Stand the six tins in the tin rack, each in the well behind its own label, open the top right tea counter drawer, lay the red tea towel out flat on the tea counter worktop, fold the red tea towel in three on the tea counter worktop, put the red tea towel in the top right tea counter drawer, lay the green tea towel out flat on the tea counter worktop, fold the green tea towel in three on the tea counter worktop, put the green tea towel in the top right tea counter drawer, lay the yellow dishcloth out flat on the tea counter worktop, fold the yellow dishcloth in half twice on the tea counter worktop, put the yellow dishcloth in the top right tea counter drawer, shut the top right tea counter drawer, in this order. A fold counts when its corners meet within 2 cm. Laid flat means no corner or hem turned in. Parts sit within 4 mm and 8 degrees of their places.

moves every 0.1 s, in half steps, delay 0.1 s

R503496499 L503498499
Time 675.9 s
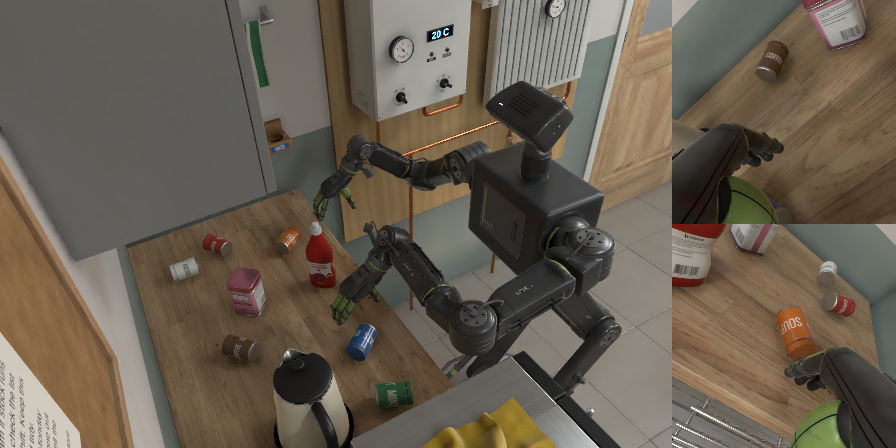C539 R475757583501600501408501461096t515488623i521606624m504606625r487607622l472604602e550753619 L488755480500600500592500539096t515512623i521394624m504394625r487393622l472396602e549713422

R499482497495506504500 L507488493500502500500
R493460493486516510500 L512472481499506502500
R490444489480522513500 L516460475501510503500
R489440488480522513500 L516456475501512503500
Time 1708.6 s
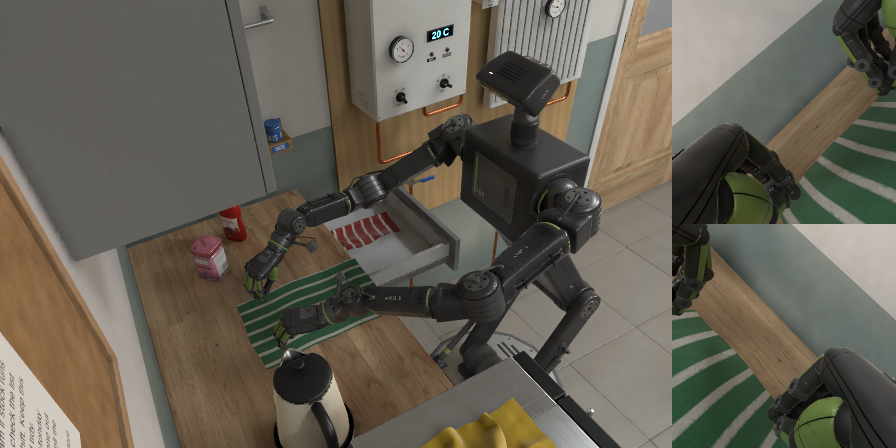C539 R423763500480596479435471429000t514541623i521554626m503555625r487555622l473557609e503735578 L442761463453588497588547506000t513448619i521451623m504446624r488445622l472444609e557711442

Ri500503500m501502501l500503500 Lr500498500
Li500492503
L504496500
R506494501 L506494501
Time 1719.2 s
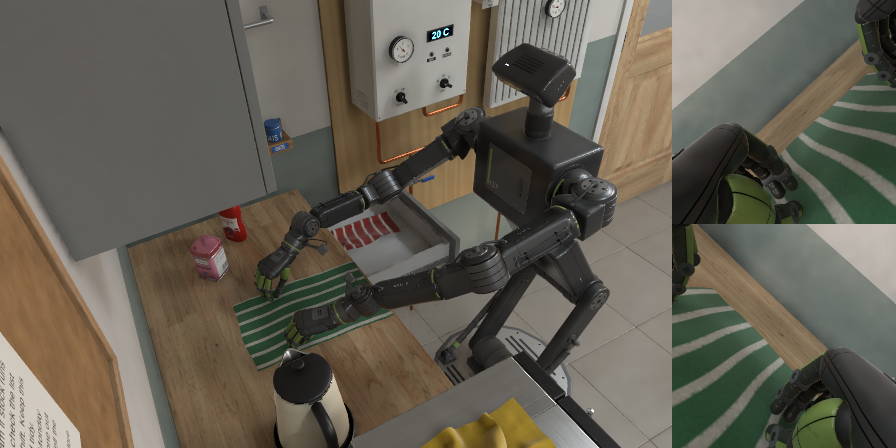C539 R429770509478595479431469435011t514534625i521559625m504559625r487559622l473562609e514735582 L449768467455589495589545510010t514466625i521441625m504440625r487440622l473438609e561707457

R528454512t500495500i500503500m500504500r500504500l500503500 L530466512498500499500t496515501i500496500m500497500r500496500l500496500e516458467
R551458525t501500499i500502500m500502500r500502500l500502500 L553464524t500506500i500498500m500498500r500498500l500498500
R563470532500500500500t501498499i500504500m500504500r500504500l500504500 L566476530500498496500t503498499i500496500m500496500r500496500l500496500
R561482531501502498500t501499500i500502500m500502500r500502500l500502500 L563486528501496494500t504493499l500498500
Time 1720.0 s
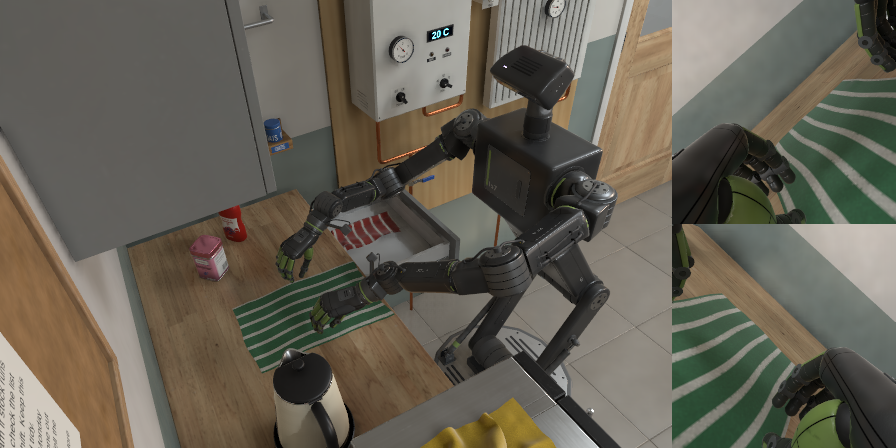C539 R449762519479596481429471436025t515527624i521567625m504567625r487567622l473569609e519744602 L470762476462592494591538514025t515473624i521433625m504433625r487432622l473431609e569694444

R559494530502502497500t500496500i500504500m500504500r500504500l500504500 L560496525501494491500t500504500i500496500m500496500r500496500l500496500e508484491
R558494532504502498500t500498500i500502500m500502500r500502500l500502500 L561498526501494491500t500502500i500499500m500498500r500499500l500498500e507486493
R558496532504502498500t500495500i500504500m500504500r500504500l500504500 L561496526503496492500t500504500i500496500m500496500r500496500l500496500e511482490
R558500532503504495500t500498500i500502500m500502500r500502500l500502500 L560498525503496492500t500502500i500498500m500498500r500498500l500498500
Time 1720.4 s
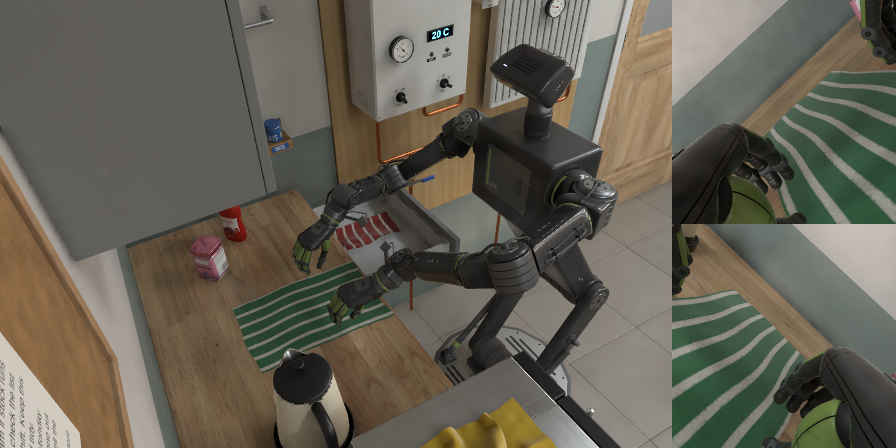C539 R461761526480596483427474436033t515523624i521571625m504571625r487571622l473573609e524747611 L483762482468594494593533518032t515477625i521430626m504429625r487429622l472427609e571691441

R560498533t500495500i500504500m500504500r500505500l499505500 L561498526502496489500t500505500i500495500m500495500r500495500l500495500
R560496533502502497500t500498500i500502500m500502500r500502500l499502500 L561496526502496489500t500502500i500499500m500499500r500499500l500499500
R561498534504502498500t500495500i500505500m500505500r500504500l500504500 L563498528501496491500t500505500i500496500m500496500r500496500l500496500e504488498
R563498535504502498500t500498500i500502500m500502500r500502500l500502500 L565498529501496491500t500502500i500499500m500499500r500499500l500499500e502486501
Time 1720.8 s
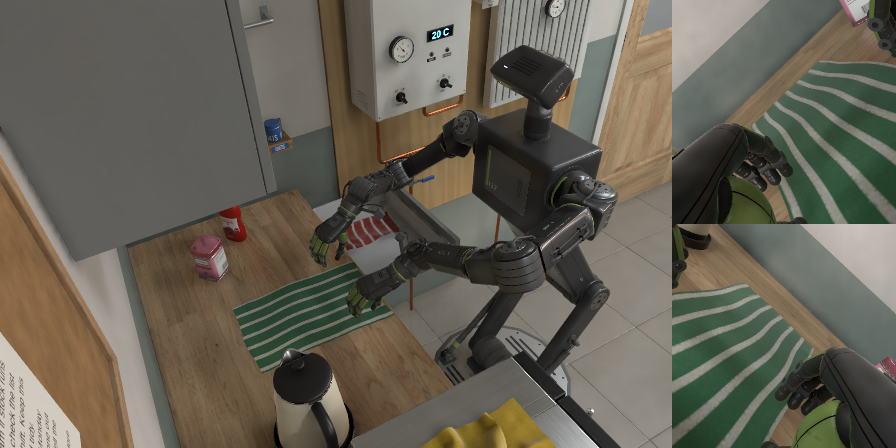C539 R474761533482597485425476438041t515519624i521575625m504575625r487575622l472577609e529749620 L496762488474596494594527521040t515481625i521426626m504426625r487425622l472423610e573688440

R563498535502502497500t500495500i500505500m500505500r500505500l500505500 L566498530501496491500t500505500i500495500m500495500r500495500l500495500e500492500
R562498536503502495500m500503500 L566498527501496491500e500494500
R545498526502502497500 L548498518501496494500e500494500
R521500511 L522500507
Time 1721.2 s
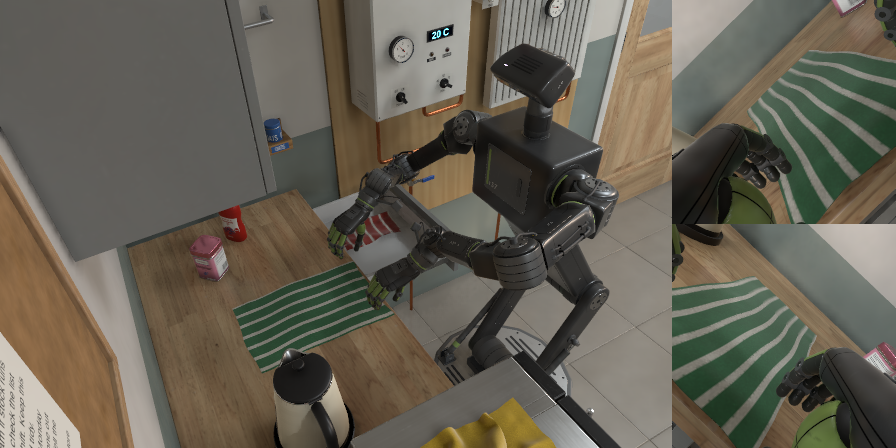C539 R486761540484598487424479439050t514515624i521579625m504579625r487580622l472582610e534749628 L509762493480598494595521524049t515485625i521421626m504421625r487421622l472419610e573687440

L504498500
hold
hold
hold
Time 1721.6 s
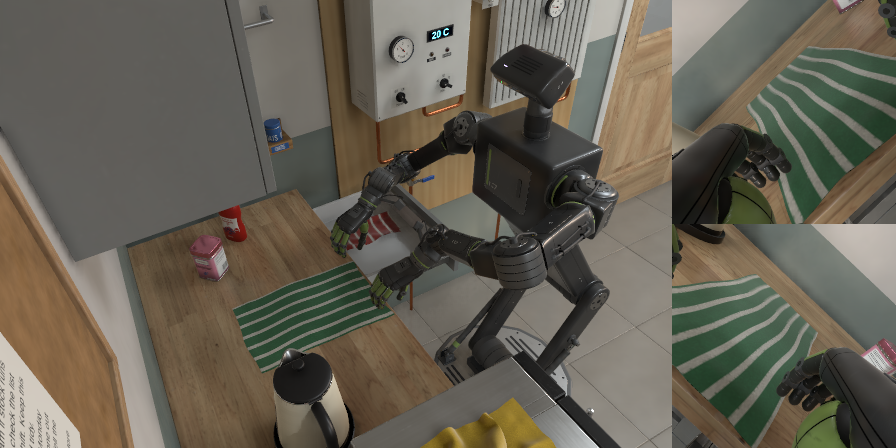C539 R486761540484598487424479439050t514514624i521579625m504579625r487580622l472582610e534749628 L509762493480598494595521524049t515485625i521421626m504421625r487421622l472418610e573687440

hold
R503500499
hold
hold
hold
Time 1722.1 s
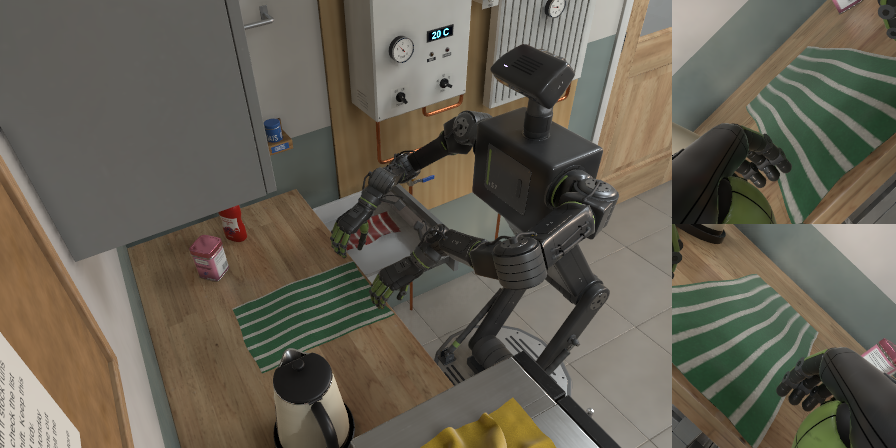C539 R486761540484598487424479439050t514514624i521579625m504579625r487580622l472582610e534749628 L510762493480598494595521524049t515485625i521421626m504421625r487421622l472418610e573687440

R507504497499500502500 L504504498
R511512493498500503500 L506510494500500504500
R513516494498500503500 L507514493
R510516495498500503500 L506514494500500504500
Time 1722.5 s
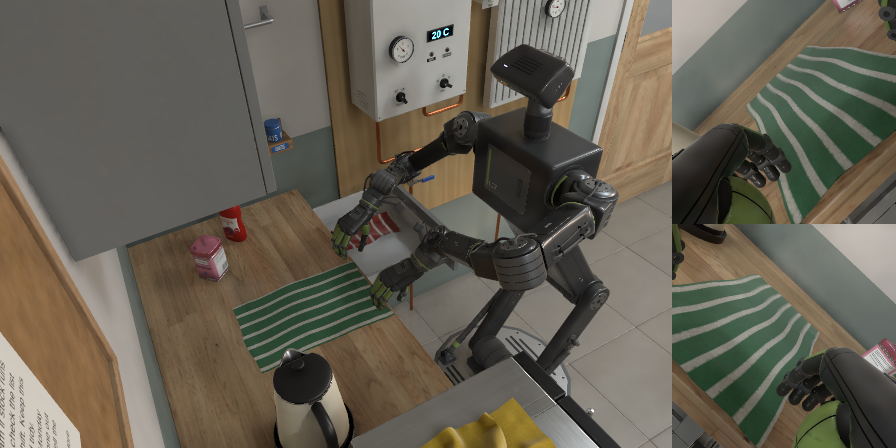C539 R487763540483597486424478439050t514514624i521579625m504579625r487580622l472582610e536751629 L510764492478597494594522524049t515485625i521421626m504421625r487421622l472418610e574689439

R509516496498502503500 L505514496501500506500
R509516496497502505500 L505514496500500507500
R507518497497500505500 L505514496
R506518499498500503500 L506514499500500504500
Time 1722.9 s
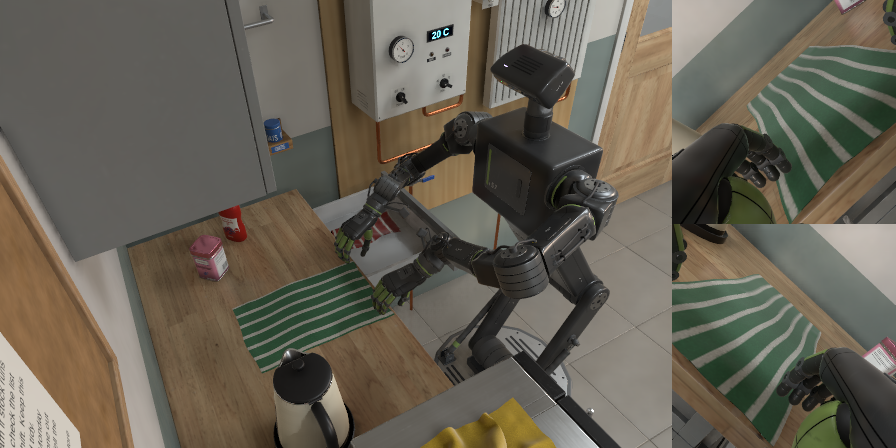C539 R489767539480597484424474440050t514514624i521579625m504579625r487580622l472582610e540753629 L510767492475597494593526524049t515485625i521421626m504421625r487420622l472418610e574693438

R503518499 L503514499
R503518499499500502500 L503516499e496506502
R503518499 L503514499
R503516499 L503512499
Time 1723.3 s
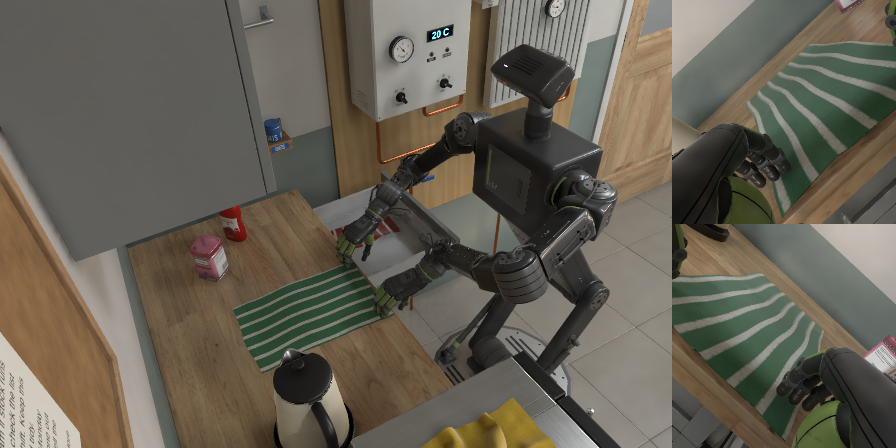C539 R489771539478596483425473440050t514514624i521579625m504579625r487580622l472582610e543754630 L510771491473596494593527524049t515485625i521421626m504421625r487420622l472418610e574695439

R503510499 L503508499
hold
hold
hold
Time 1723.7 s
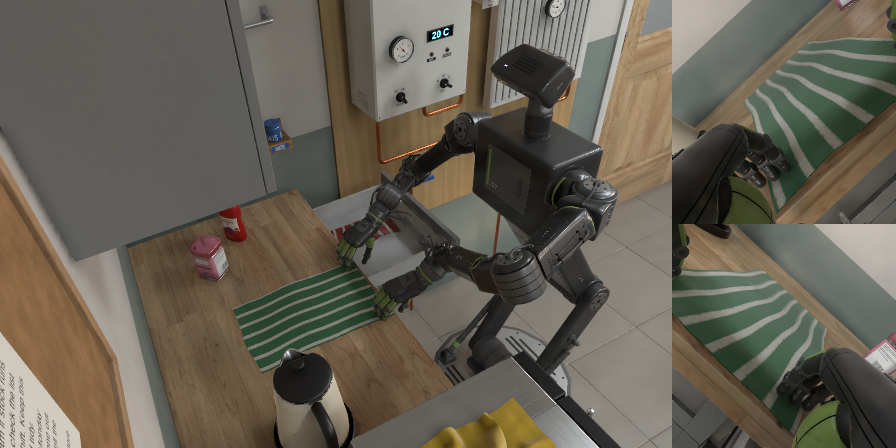C539 R489773539478596483425473440050t514514624i521579625m504579625r487580622l472582610e543754630 L510772491473596494593528524049t515485625i521421626m504421625r487420622l472418610e574696439

hold
R501496498
R500496500
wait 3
R503500499
R503502499
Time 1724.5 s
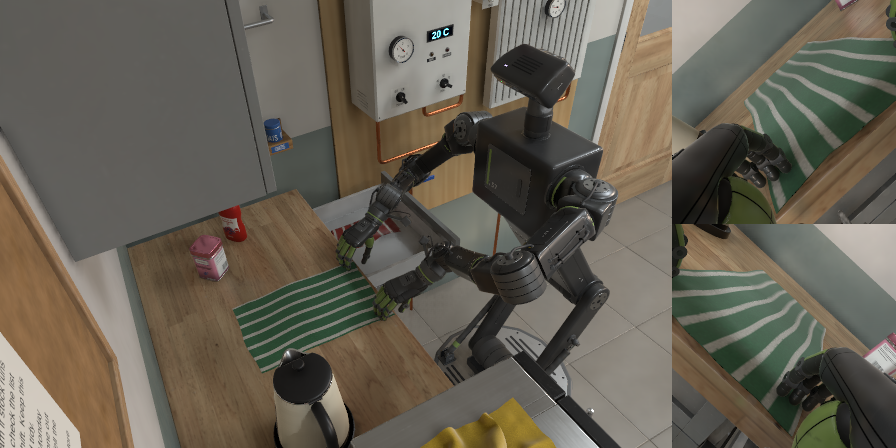C539 R489773539478596483425473440050t514514624i521579625m504579625r487580622l472582610e543754630 L510772491473596493593528524050t515485625i521421626m504421625r487420622l472418610e574696439

R503502499
hold
R506500501498500503500 L506502501498500503500
R511502502496500507500 L510502504497500508500
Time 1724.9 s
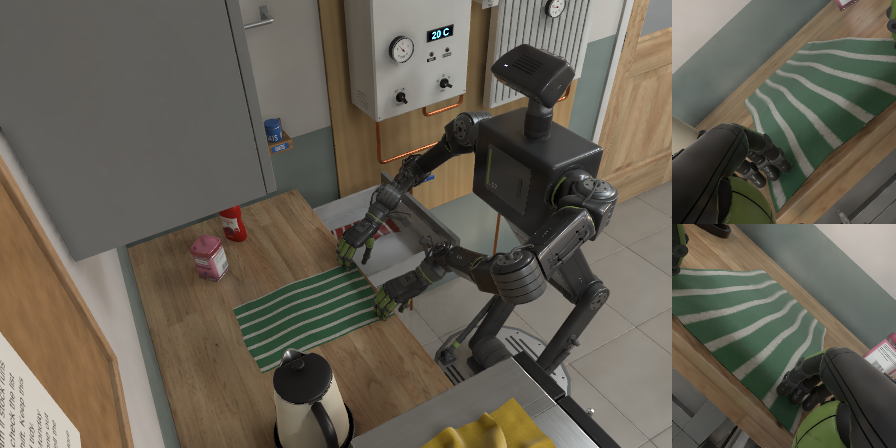C539 R489774539478596483425472440050t514514624i521579625m504579625r487580622l472582610e544755631 L510772491473596493593528524050t515485625i521421626m504421625r487420622l472418610e573696439

R511502505496500507500 L513502506497500508500
R511502505494500506500 L513502506497500508500
R511502505493500507500 L513502506497500508500
R511502505495500508500 L511504505499500509500
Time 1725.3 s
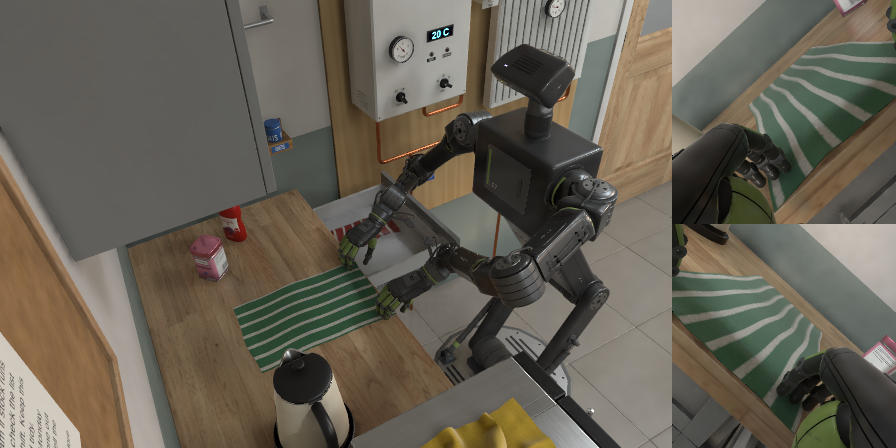C539 R490774539473594479427466441051t514514624i521580625m504580625r487580622l472582610e549756634 L512773492467594491591534524050t515485625i521421626m504420625r487420622l472418610e573699439

R511502505496500507500 L511504505498502511500
R510502504496500507500 L514502504496500510500m500502500
R510502504493500507500m501498501 L514502504497500508500
R511502505493500507500 L511502505499500509500
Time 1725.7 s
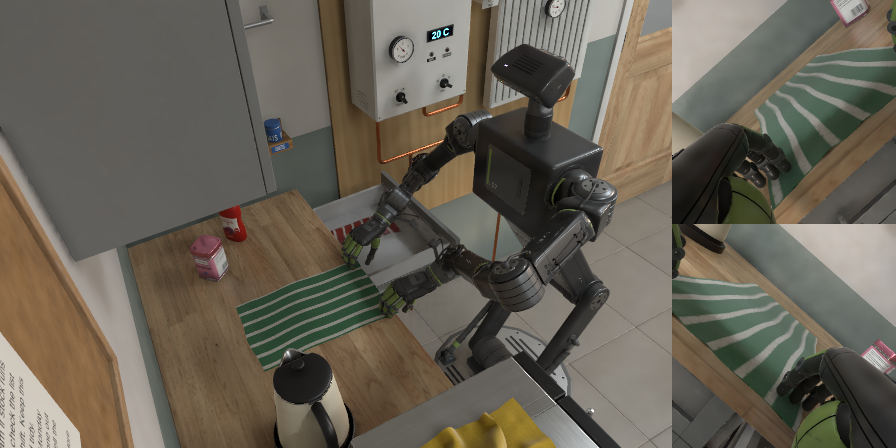C539 R492775540468591475429459443051t514514624i521580625m504580625r487580622l472582610e554757636 L514773493460591490588541523050t515486625i521421626m504420625r487420622l472418610e573703439

R511502505496500507500 L511502505499500509500m500502500
R511502505496500507500 L513502506497500508500
R511502505493500507500m500497499 L511504505496500510500
R511502505493500507500 L511504505496500510500m500502500
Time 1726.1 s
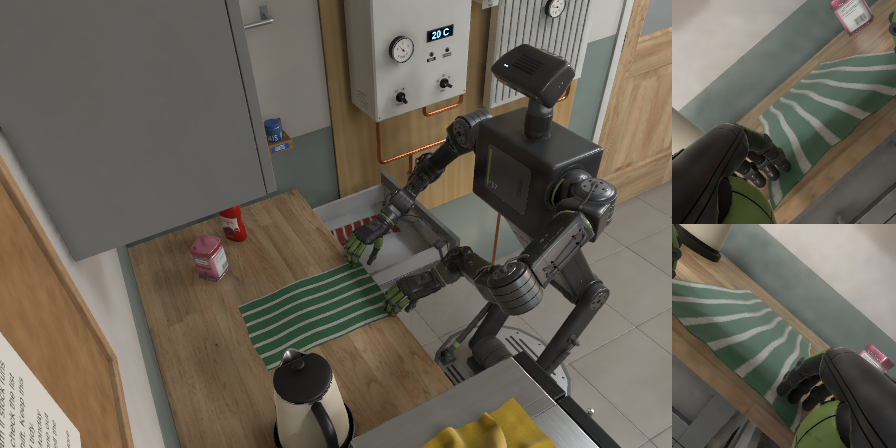C539 R494775541463588471431453445051t515514624i521580625m505580626r487580622l472582610e559757638 L516774494455588488586547522050t515486625i521421626m504420625r487420622l472418610e573706440

R511502505496500507500 L511504505497500508500e506528499
R510502504496500507500m499498499 L511502505497500508500e510532495
R506502501 L509502501500500504500e508522498
Rm499499500 Le503504499
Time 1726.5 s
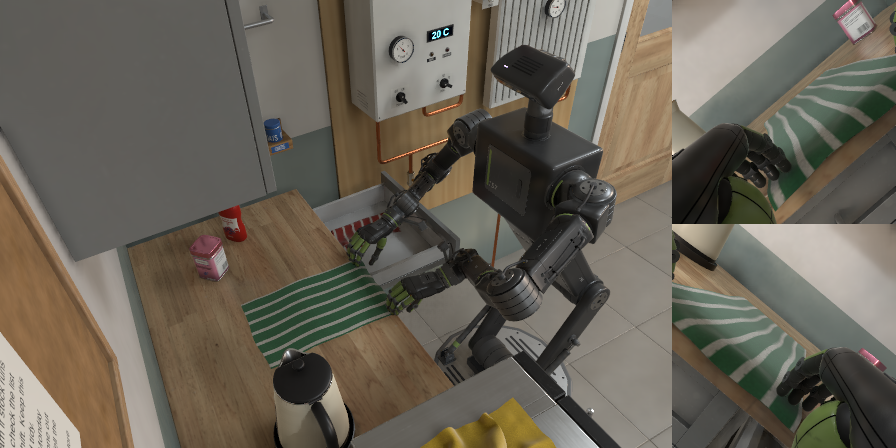C539 R496776542459585467434447447050t515514624i521580625m504579625r487580622l472582610e564759639 L518774495449585486582553521051t515486625i521420626m504420626r487420622l472418610e574712440

hold
Lm500503499
hold
R503500499499500502500t501501500r500496500l500496500 L501500498499500502500t500499500m500502500r500504500l500504500
R501500498494502506500t501507500i500496500m501498500r500494500l500494500 L501502498499500506500t500493500i500504500m500502500r500506500l500506500
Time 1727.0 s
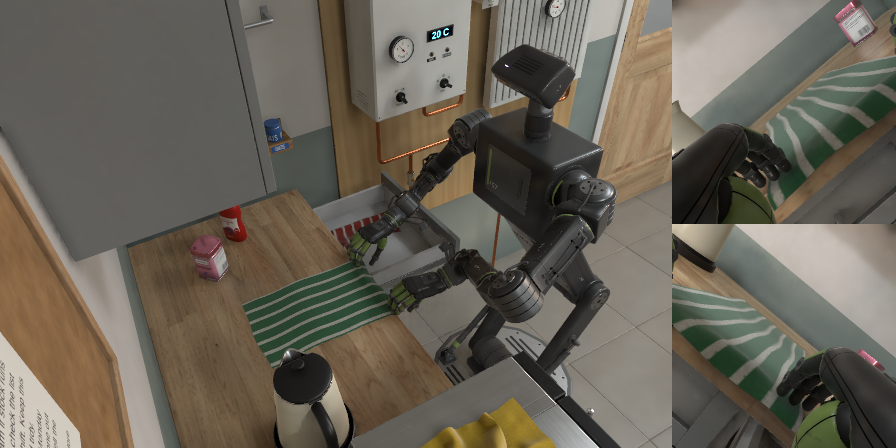C539 R496776542458585467434447447050t515514624i521580625m503579625r487580622l472582610e564759639 L518774495449585487582553521050t515486625i521420626m504421625r487421622l472419610e574712440

R498502499492502509500t500504500m501497500r500497500l500497500 L498502499497500512500t500497500m500503500r500502500l500502500e507526500
R499502497490500513500t500508499i500496500r500496500l500497500 L498504499495500516500t501491499i500505500r500503500l500503500
R499502497489500514500t500501500i500497500m500496500r500499500l500499500 L499504497497500517500t500499500m500504500r500500499l500500499e512534500
R498502499489500514500t500507499i500496499m500498500r500496500l500496500 L499504497497500517500t500493499i500505499m500502500r500504500l500504500e513536501
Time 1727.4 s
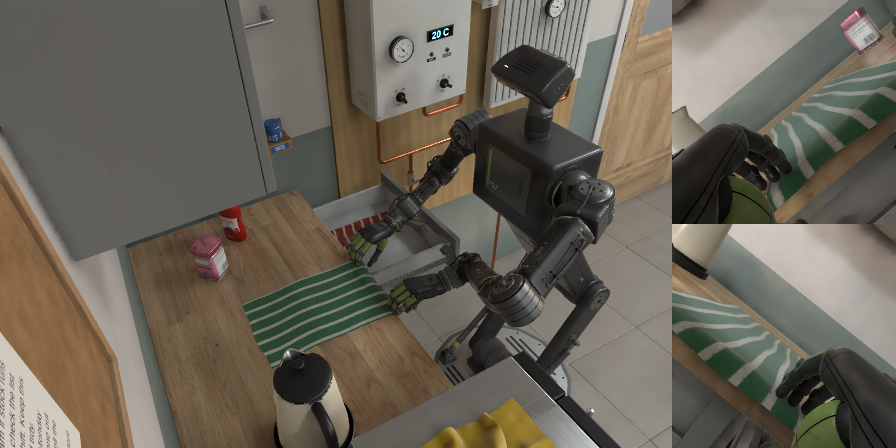C539 R495776541452579462438439451041t515521624i521576625m504576625r487574622l472577609e572762637 L517775495441579484577561519040t515479624i521424626m504423625r487425622l472424610e576717440

R499502497490500513500t500501500i500495500m500496500 L499502497497500517500t500499500i500505500m500504500r500503500
R499500497491500511500t500504500i500497500m500499500r500496500l500496500 L497500498496500514500t500498500i500503500m500501500r500504500l500504500e511528502
R499500497492500509500t501511498i499493499m500497499l500497500 L497500498497500512500t501490498i500507499m500503499r500503500l500503500
R498498496494500510500t500502500i500495500m500495500r500498500l500497500 L497498498497500512500t500498500i500506500m500505500r500503500e513526501
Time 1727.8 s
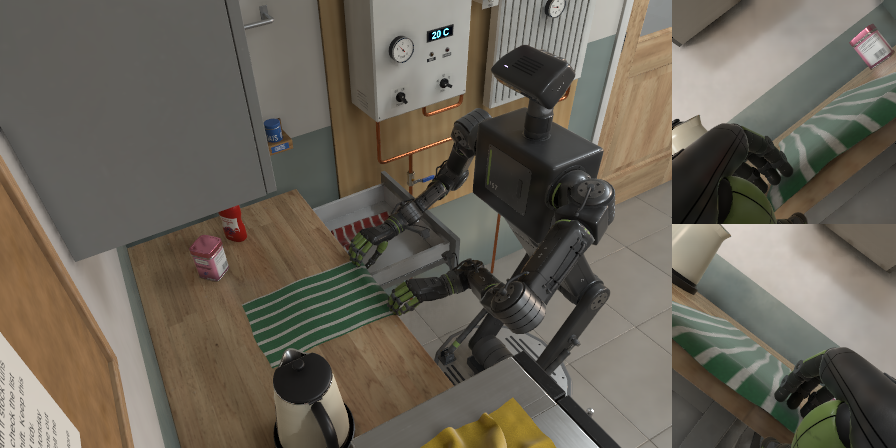C539 R494776541445571456444430456033t515525624i521572625m504574625r487570622l473572610e579765633 L516775495433572483569570518035t515476624i521427626m504426625r487429622l472428609e578723441

R498496496495502508500t500501501r500497500l500497500 L497496498496500510500t499498500r500504500l500503500
R498496499497502505500i500496501m500496501 L497496498499500506500t499502501i500505500m500504500e513518499
R498496499t500502501i500496500m500496500r500496500l500497500 Lt500499501i500505500m500505500r500503500l500504500e514516497
R498496499t500501500i500498500m500499500r500495500l500495500 L498496499t500498501
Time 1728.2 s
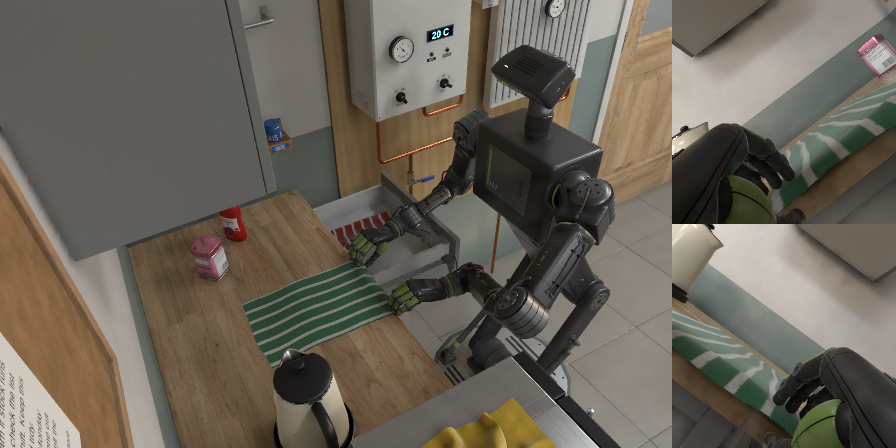C539 R493776540442567454447426459025t515528624i521568626m504568625r487567622l473569610e582767630 L515774494428567482565574517026t515473624i521432626m504432625r487434622l472431609e580727440

R499496497t500508498i500494498m500498499r500494500l500494500 L498496499t500496499i500504499m500501500r500504500l500505500
R498494496502500497500t500502500i500496500m500495500r500498500l500498500 L497494498501500494500t501486496i499509498m500504499r500505500l500505500
R498492496505500492500t500506499i500496499m500498500r500498500l500498500e457484523 L497494498502500489500t500496500i500505500m500505500r500503500l501503500
R499492497509498489500t500500501i500497500m500497500e448480527 L498492499503500488500
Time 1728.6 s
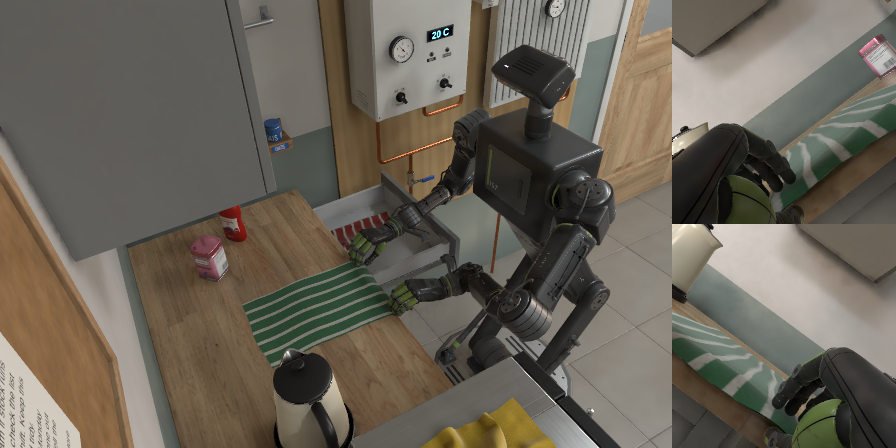C539 R492775539443569455446427458017t515532624i521563625m504564625r487562622l473564610e577766632 L514773494430569482567572517012t516464622i521437625m504436625r487438622l472437609e581725439

R499492497509498489500t500505499i500496499r500496500l500496500e451482521 L498494499504500486500t500502501i500502499m500501500r500503500l500503500
R499490497509500489500t501514495i499491498m500495499 L498494499505500484500t501487496i499509497m500504499r500505500l500505500
R501490498510500487500t503525489i499486495m500493497r500496500l500497500 L500492500503500483500t503476490i499515495m500507497r500505500
R501490498510500487500m500493498l500498500 L500490500503500483500t503477490i499514495m500507497
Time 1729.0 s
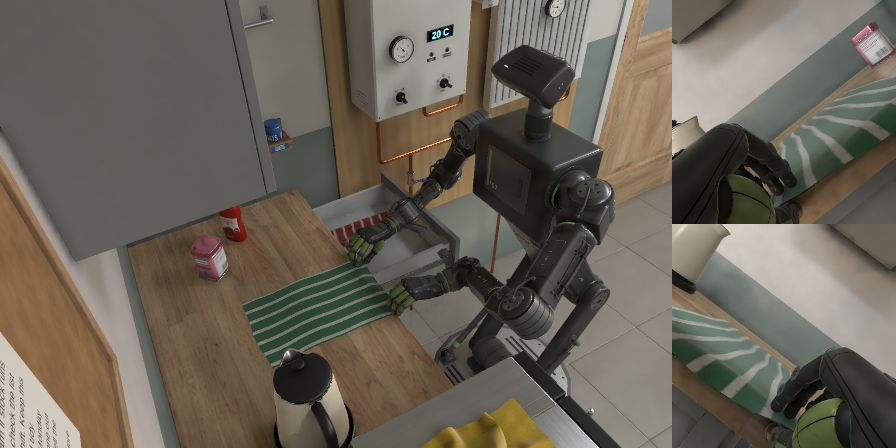C539 R492774539449576460440435453003t516542621i521558624m504561624r487558622l473560610e567762636 L514772494438577484574564519004t516459622i521441625m504439625r487442622l472441609e581722438

R501492498510500487500t502516493i499488496 L500492500505500484500t502483492i499514495l500501500
R501492498509500489500t502516493l500498500 L501496498503500488500r500501500l500501500
R501492498507500493500t502517492i499487495m500495498r500498500 L501496498501500491500m501503499r500501500
R501492498504500493500t502518492i500485495l500498500 L501494498501500494500i500514495l500501500
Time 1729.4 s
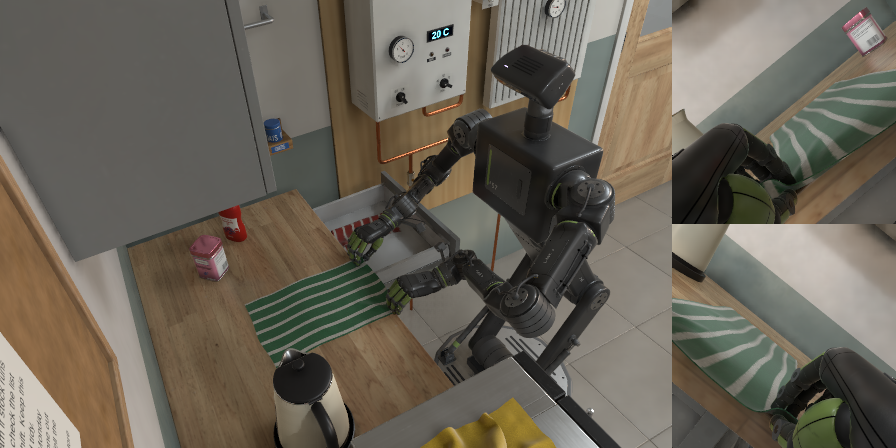C539 R492773539456583466435444449000t516544621i520559625m504558624r487556622l473558610e560759637 L513771494446583486580556520000t516454621i520441625m504443623r487445622l472443609e580719437

R501492498503500495500 L501494498501500494500t502484492i500515495m500504499r500501500l500501500
Rm500494498r500499499 Ll500501500
Rt502519491r500498500l500498500 L503496499r500501500l500501500
Ri499484494 Lt502483492m501504499r500501500l500501500
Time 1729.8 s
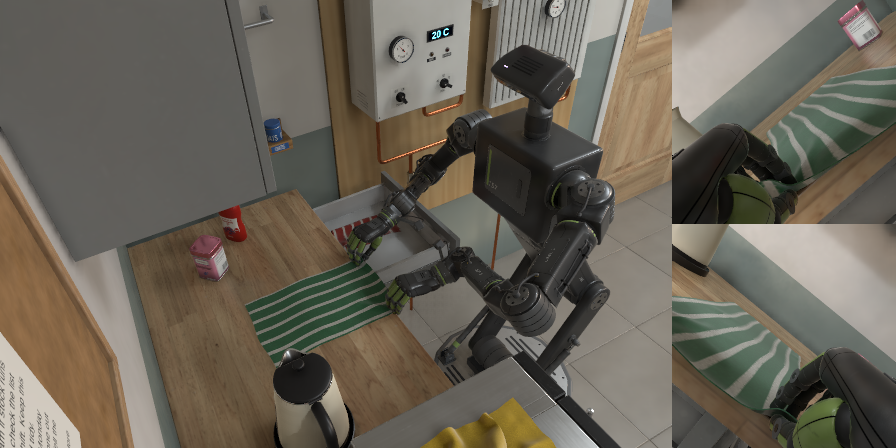C539 R492772539458585467433447448000t516544622i521558625m504558624r487554622l473556610e558758637 L513770494449585487582553521000t516455621i521442625m504444623r487446622l472444609e580718436

Rm501494498 Li499515495r500501500l500501500
Lm500505499r500501500
Rt502520491 Lt502482491i500516494m500505498r500501500l500501500
Rm500493497l500499500 Lt502481491i500516494m500505498r500502500l500501500
Rr500499500 Ll500501500
Ll500501500
Rt502520490i498483493
